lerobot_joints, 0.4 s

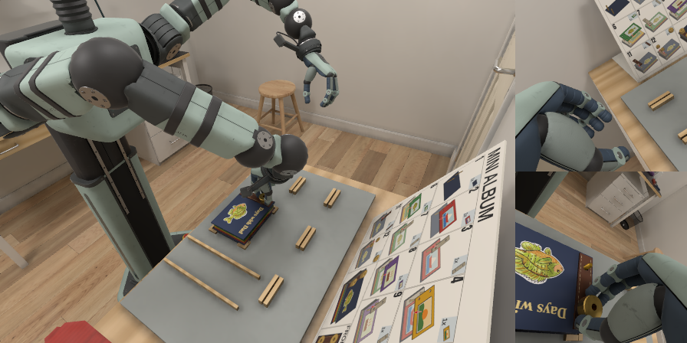R joints 111 0 23 69 -18 -65 -111, 483 -27 57, 0 -1 -100, -75 66 0, 18, tips 13 22 104, 20 52 105, 5 52 106, -8 34 52. L joints 138 54 38 108 28 -11 -33, 533 210 193, -7 -42 -91, -99 16 0, 30, tips 13 -18 104, 18 -61 105, 3 -61 105, -11 -61 102. Torso joints 752. Base. Camera 709 -464 534, -37 68 -63, 91 41 -8
{"right_j1.pos": 110.9, "right_j2.pos": 0.3, "right_j3.pos": 22.8, "right_j4.pos": 69.1, "right_j5.pos": -18.2, "right_j6.pos": -65.4, "right_j7.pos": -110.6, "right_grip.pos": 23, "right_thumb_x.pos": 12.6, "right_thumb_y.pos": 21.6, "right_thumb_z.pos": 104.1, "right_index_x.pos": 20.1, "right_index_y.pos": 52.2, "right_index_z.pos": 105.3, "right_middle_x.pos": 4.7, "right_middle_y.pos": 52.5, "right_middle_z.pos": 105.8, "right_ring_x.pos": -8.2, "right_ring_y.pos": 33.6, "right_ring_z.pos": 51.9, "left_j1.pos": 138.3, "left_j2.pos": 54.5, "left_j3.pos": 37.9, "left_j4.pos": 107.9, "left_j5.pos": 27.8, "left_j6.pos": -11.3, "left_j7.pos": -33.3, "left_grip.pos": 37, "left_thumb_x.pos": 12.6, "left_thumb_y.pos": -18.0, "left_thumb_z.pos": 104.3, "left_index_x.pos": 17.8, "left_index_y.pos": -60.5, "left_index_z.pos": 105.1, "left_middle_x.pos": 3.3, "left_middle_y.pos": -60.8, "left_middle_z.pos": 105.1, "left_ring_x.pos": -10.7, "left_ring_y.pos": -61.1, "left_ring_z.pos": 102.4, "t1.pos": 752.0, "forward.pos": 0.0, "left.pos": 0.0, "turn_left.pos": 0.0}

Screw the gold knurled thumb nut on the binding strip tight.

{"right_j1.pos": 117.7, "right_j2.pos": 13.7, "right_j3.pos": 29.4, "right_j4.pos": 93.8, "right_j5.pos": -5.6, "right_j6.pos": -27.2, "right_j7.pos": -85.8, "right_grip.pos": 4, "right_thumb_x.pos": 13.6, "right_thumb_y.pos": 33.2, "right_thumb_z.pos": 101.0, "right_index_x.pos": 19.1, "right_index_y.pos": 45.2, "right_index_z.pos": 103.3, "right_middle_x.pos": 4.6, "right_middle_y.pos": 44.5, "right_middle_z.pos": 102.4, "right_ring_x.pos": -8.2, "right_ring_y.pos": 33.6, "right_ring_z.pos": 49.3, "left_j1.pos": 138.1, "left_j2.pos": 54.5, "left_j3.pos": 37.8, "left_j4.pos": 107.9, "left_j5.pos": 27.7, "left_j6.pos": -11.2, "left_j7.pos": -33.4, "left_grip.pos": 38, "left_thumb_x.pos": 12.7, "left_thumb_y.pos": -17.8, "left_thumb_z.pos": 104.3, "left_index_x.pos": 17.7, "left_index_y.pos": -60.3, "left_index_z.pos": 105.1, "left_middle_x.pos": 3.3, "left_middle_y.pos": -60.5, "left_middle_z.pos": 105.1, "left_ring_x.pos": -11.0, "left_ring_y.pos": -61.0, "left_ring_z.pos": 102.4, "t1.pos": 753.0, "forward.pos": 0.0, "left.pos": 0.1, "turn_left.pos": 0.0}
